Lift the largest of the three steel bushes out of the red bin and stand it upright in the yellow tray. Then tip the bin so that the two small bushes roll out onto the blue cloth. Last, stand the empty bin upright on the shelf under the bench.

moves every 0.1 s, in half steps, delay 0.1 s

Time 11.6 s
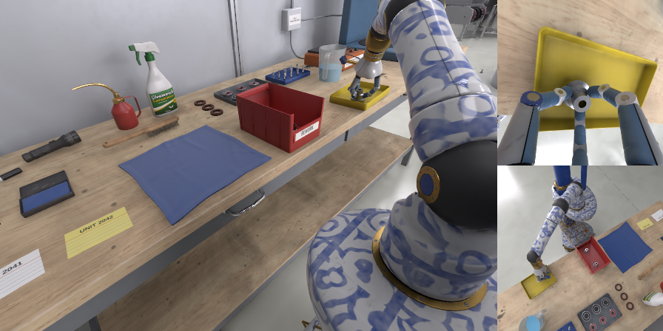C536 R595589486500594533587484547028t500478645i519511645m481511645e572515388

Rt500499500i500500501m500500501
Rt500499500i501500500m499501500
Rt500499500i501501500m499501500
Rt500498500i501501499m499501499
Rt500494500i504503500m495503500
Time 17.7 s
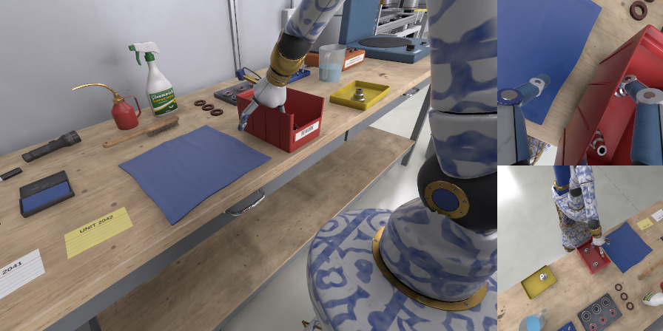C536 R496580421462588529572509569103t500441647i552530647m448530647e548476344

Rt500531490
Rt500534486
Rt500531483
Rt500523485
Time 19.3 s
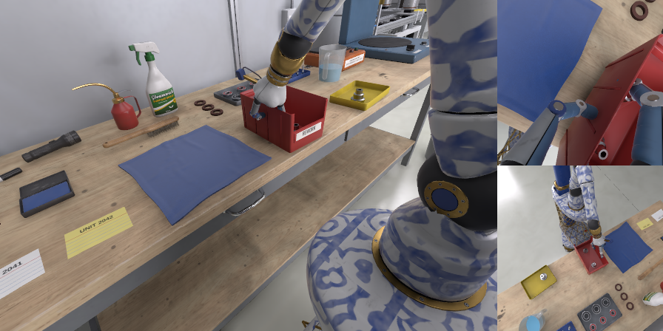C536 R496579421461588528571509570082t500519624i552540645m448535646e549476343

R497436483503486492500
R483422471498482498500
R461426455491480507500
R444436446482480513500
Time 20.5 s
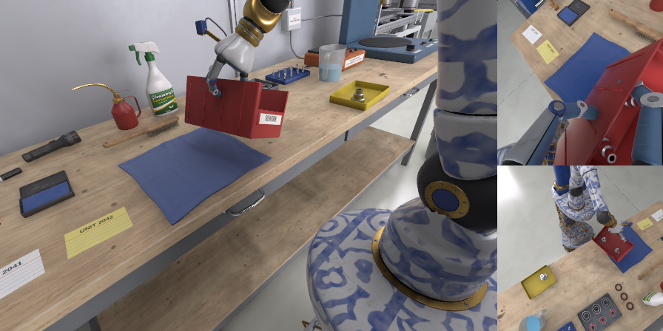C536 R468549392436574480537553577084t500521623i551542645m448534646e549475340

R449476451470488519500
R453480454471490517500
R457484456469490517500e488518535
R457490456467490517500
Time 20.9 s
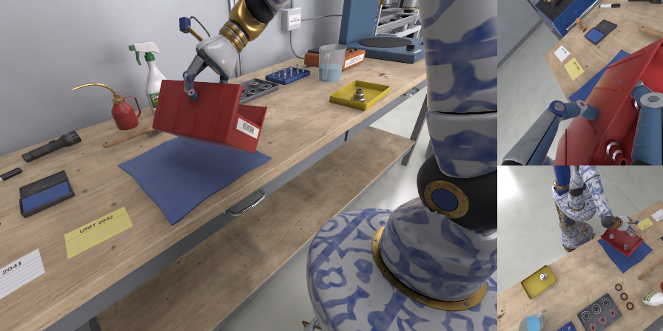C536 R457544382429557460522573565084t500520623i551543645m448535646e546478345

R459492457467492517500
R461492457467492515500
R462494457467492515500
R462494461467494515500
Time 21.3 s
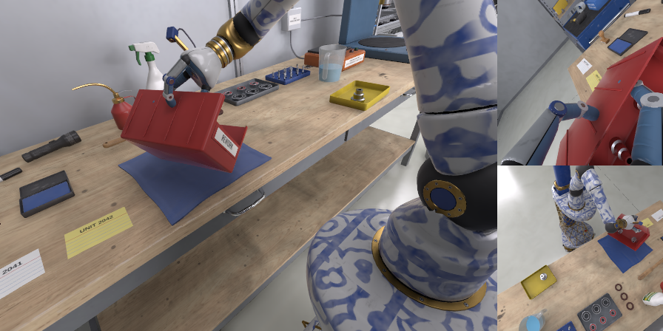C536 R449542373427539445510587548085t500521622i551543645m448537646e542483353

R465496466467494515500
R472498475467494515500
R482504487465494514500
R491508503465494514500
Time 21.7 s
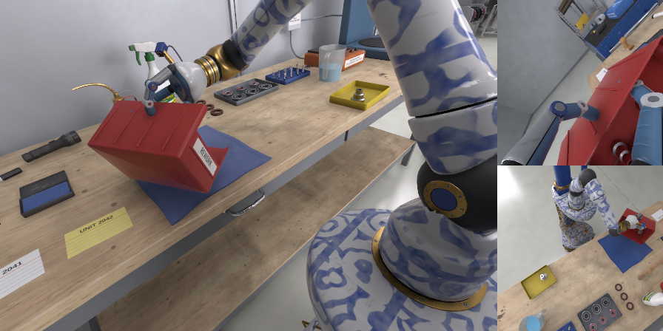C536 R440541365427514433497597523086t500522622i551543645m447539645e538489361

R501512518464496512500
R510516528464496512500
R513518533464496512500
R513516535462498512500
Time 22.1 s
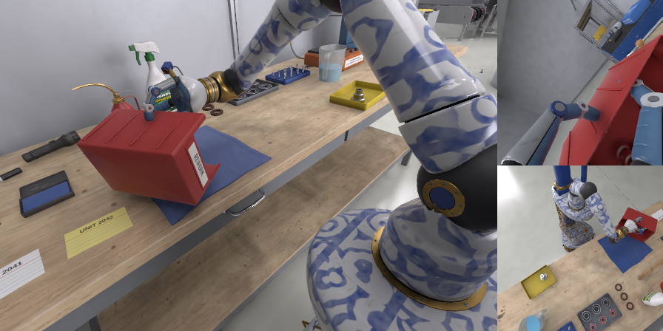C536 R440543367429489430488599497088t500522621i552542645m448541645e535500371

R511512534462498512500
R511510532462500512500
R511506530462500510500
R510500528464500510500
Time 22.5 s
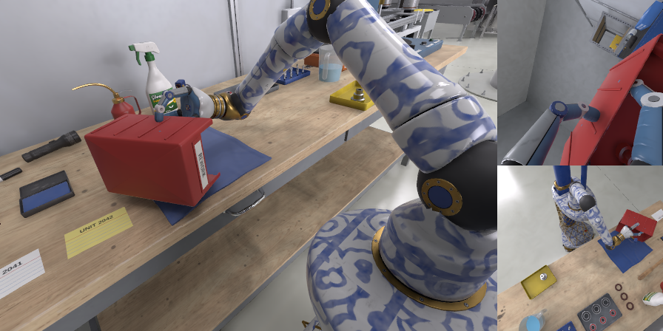C536 R442546374432469434481595474089t500522621i552542645m448543645e534512381

R510494528466500511500
R508490528470500509500
R508488526472500508500
R508488526476500508500e517530519
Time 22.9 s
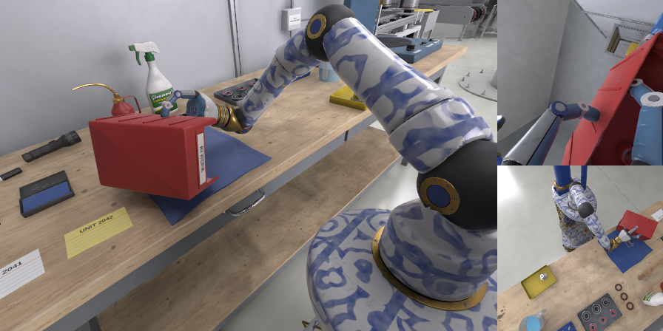C536 R444546381435448444476584451089t500522621i552541645m448544644e535521386

R509488522481500507500e521532522
R506492515485502506500
R503496507
hold
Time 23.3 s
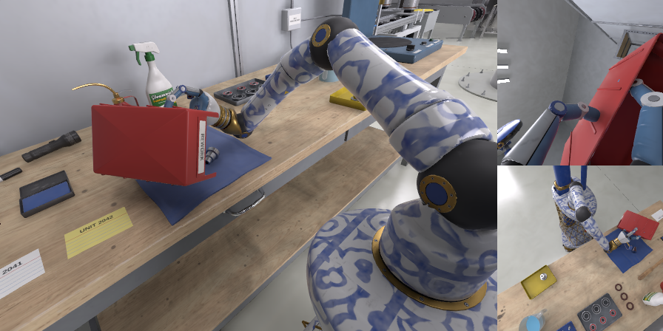C536 R446543386437439452472575440088t500522621i552541645m448543645e538526389

hold
hold
hold
R498494489504500499500
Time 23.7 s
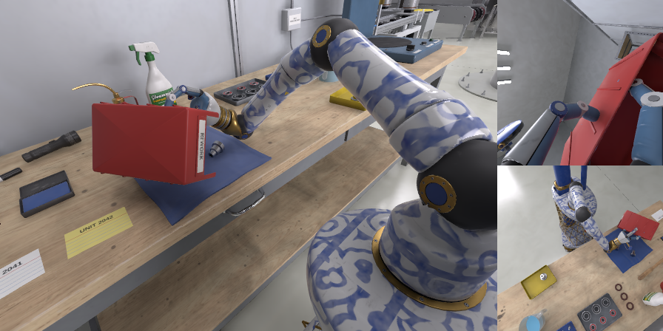C536 R446543387437438453472575440088t500522621i552541645m448542645e538526389

R495486479513500496500
R491478466523498496500
R492474460530498493500
R498474461532500491500
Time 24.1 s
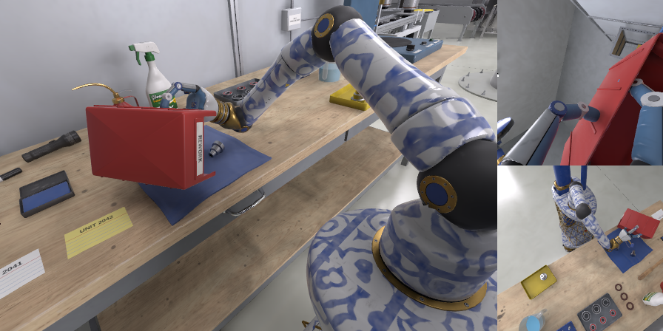C536 R444541381436447445474583450088t500522621i552541645m448542645e538521387

R512474463534500491500
R542476481534502489500
R575482500532502489500
R599488514530504491500
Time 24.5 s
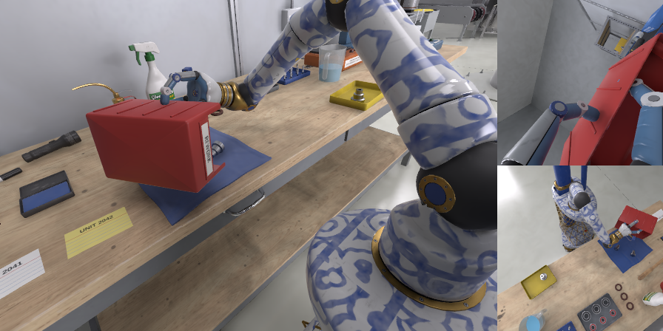C536 R450537375431467435481594473087t500522621i552541645m448542645e542507380

R606490520530504491500
R610490520530502491500
R610492520530502491500
R610492522528502490500
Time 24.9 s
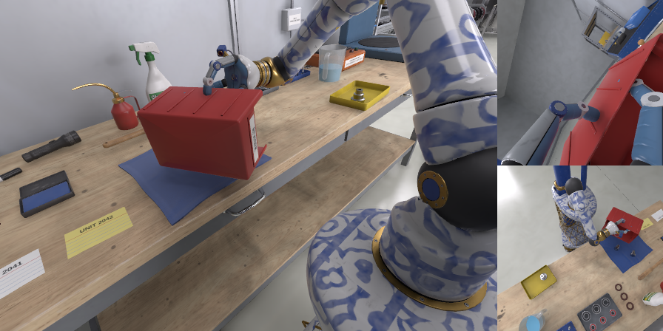C536 R472535379427487433487599495088t500522621i552541645m448541645e554493372

R610492522528502490500
R610492522528502490500
R608494522528504490500
R608496522528504488500
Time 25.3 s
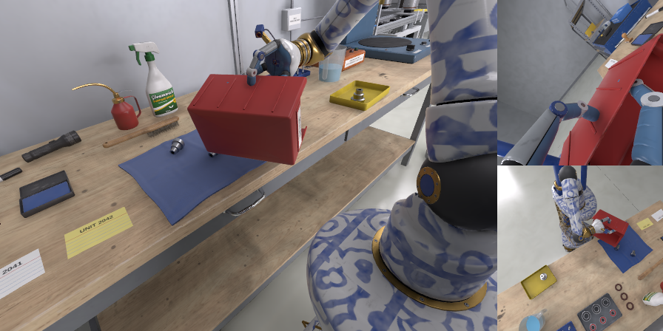C536 R492535383425504434494599513087t500521621i552541645m448541645e563485362

R610498522528504488500
R610504524529506487500
R609506526527508486500
R607508526527508486500
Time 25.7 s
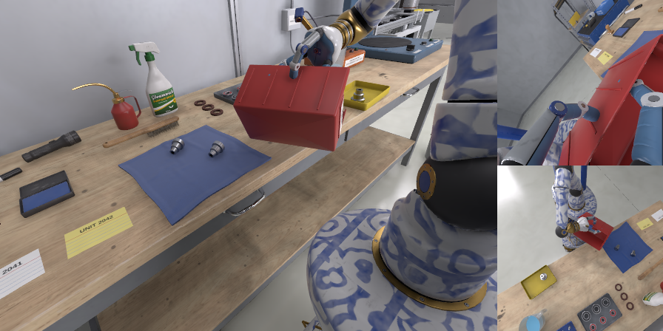C536 R517536389423527442506593536087t500522621i552542645m448540645e569480354

R607512526527510484500
R607512526527510484500
R608512524527510484500
R608512524527510484500
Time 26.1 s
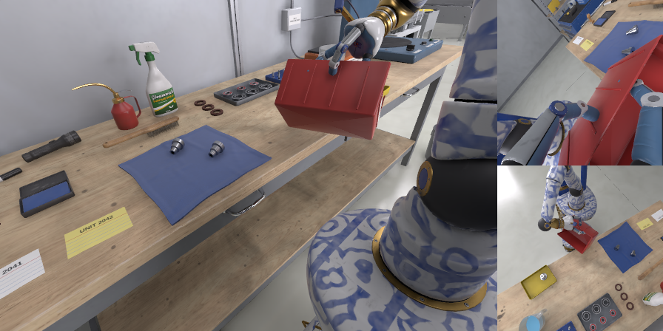C536 R537538394422543454517585550086t500521621i552542645m448539645e574478349

R607512526527510484500
R607514528525510484500
R607516528525512482500
R605520528526514480500
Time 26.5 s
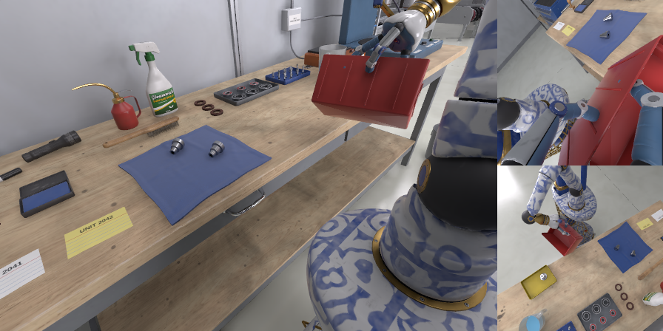C536 R559542399425558469530572563086t500522621i552542645m448539645e578478347

R603524529526514480500
R600528535524516478500
R597534536522518475500
R597536536522522475500
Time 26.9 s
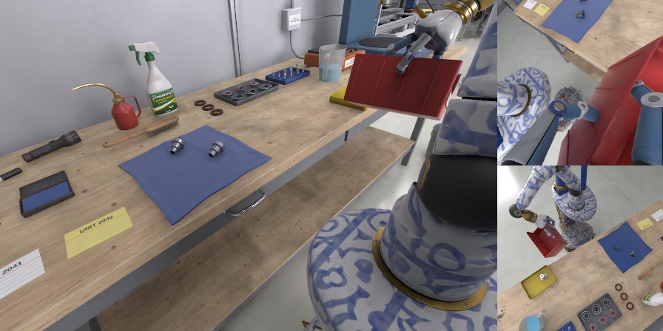C536 R583548407433574490548553570086t500521621i552542645m448538646e583479347

R595538538523522473500
R595540538523522473500
R593542540523522473500
R589550539522524475500
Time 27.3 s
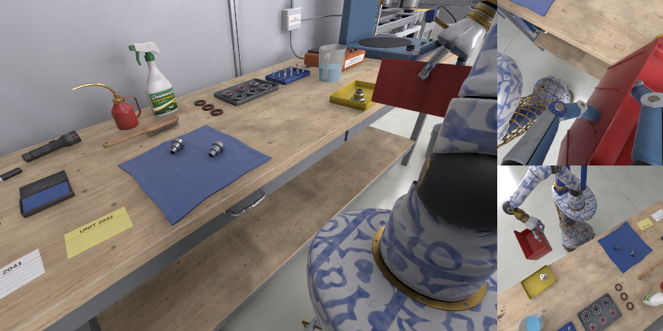C536 R603557415446584511566533568086t500521622i552542645m448538646e587481348

R579560537520524475500
R565574533516524478500
R552586531513522482500
R534598528511520486500e522518516
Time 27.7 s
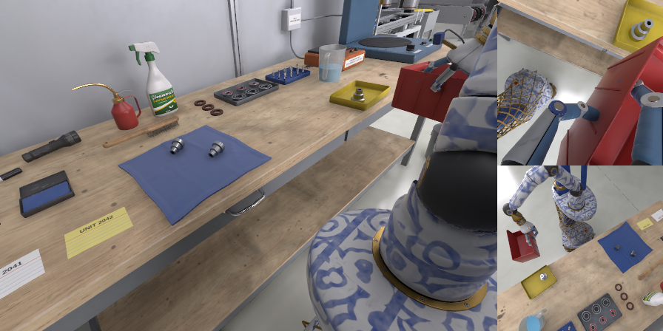C536 R619571424461588528579516559086t500521621i552542645m448537646e591483351

R516604523508520489500
R501606516505518493500
R493606515503516494500
R492608513501516496500
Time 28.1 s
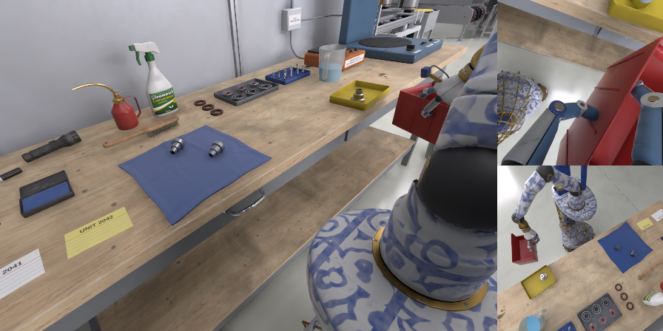C536 R622593428470588536587510549085t500521622i552542645m448537646e596489357

R492608513501514496500
R492600513501514496500
R492588511501512496500
R492568509503510496500
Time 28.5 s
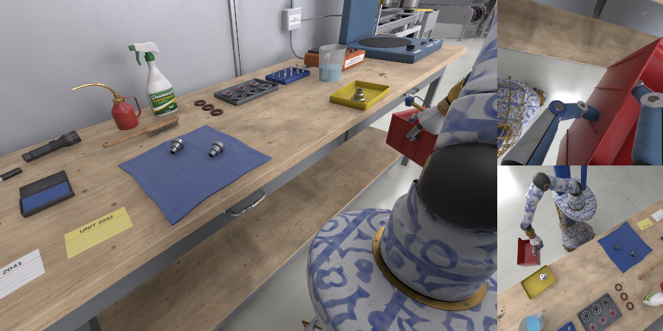C536 R620615432473589538591510540086t500521622i552542645m448537646e602498364

R495548505503508496500
R498526502
hold
hold
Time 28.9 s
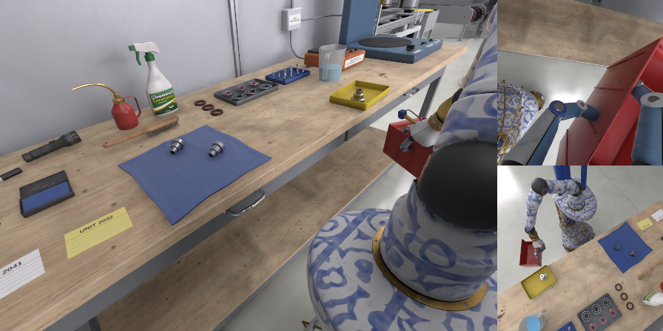C536 R620624433476588540593509536085t500521622i552542645m448537646e605504368

hold
R500500500
R500504500503500496500e500504498
R500510500e498510498
R502516500e498518498
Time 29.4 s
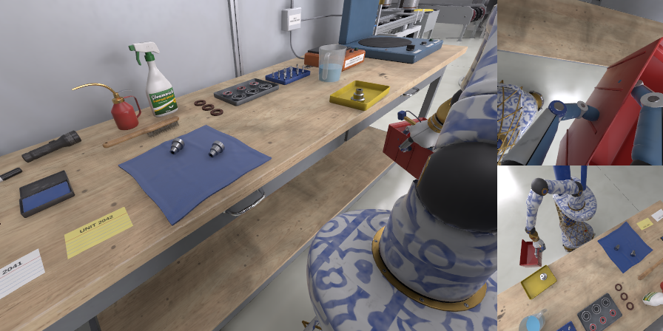C536 R620625433476588540593509536085t500521622i552543645m448537646e605505368

R502522500e498524498
R500530500e498530498
R500536500e498536498
R500542498e500542500
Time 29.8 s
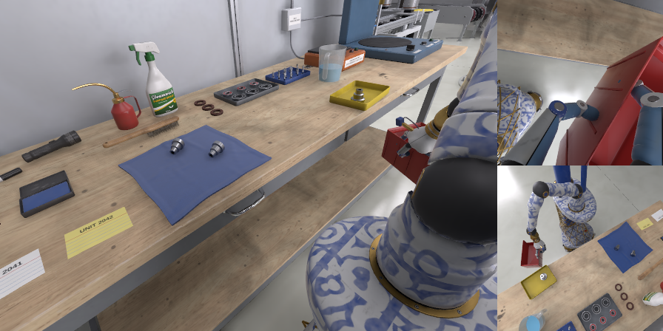C536 R620631433476588541593508536085t500521622i552542645m448537646e605510367

R500546498e502544500
R500550500e504546501
R500548500e502546500
R500544500e500542500
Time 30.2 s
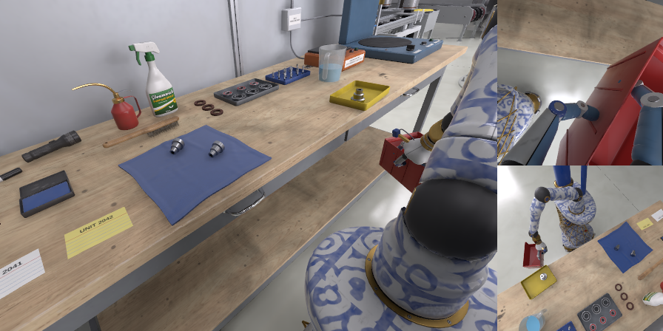C536 R620642433476588541593508536085t500521622i552543645m448537646e606520368

R500536500e498538498
R500538500e498538498
R500538500e496538497
R500538500e498540500
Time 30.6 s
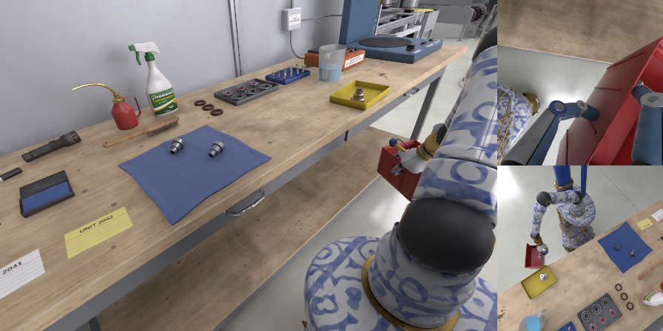C536 R620651433476588541593508536085t500521622i552542645m448537646e606529368

R500540500e498540500
R500540498e498540498
R500540498e498542498
R500542500e498542498
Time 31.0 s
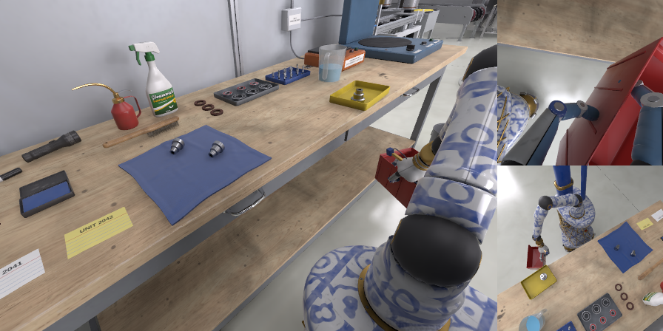C536 R620659433476588541593508536085t500521622i552542645m448537646e606538368

R500544500e500544500
R500542500e500542500
R502538500e498540498
R500542500e498542498
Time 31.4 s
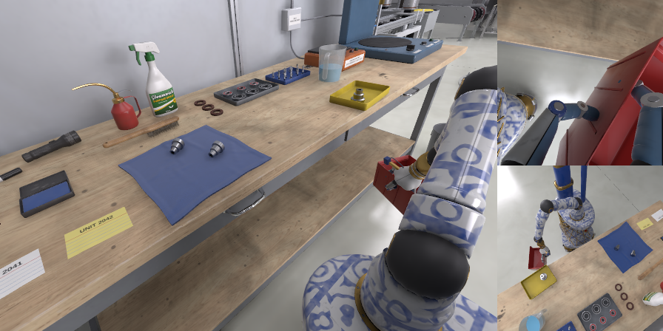C536 R620668433476588541593508536085t500521622i552543645m448537646e606548368

R500542500e498542498
R500542500e500542500
R500536500e498538500
R500540500e498540500
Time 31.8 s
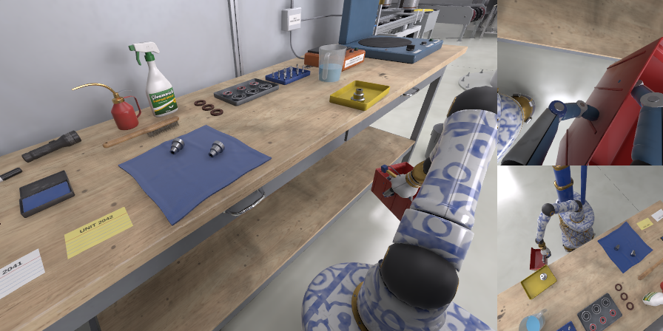C536 R620679433476588541593508536085t500521622i552542645m448537646e606557368

R500540500e498540498
R500542500e500542498
R500538498e498540498
R500540498e498540500
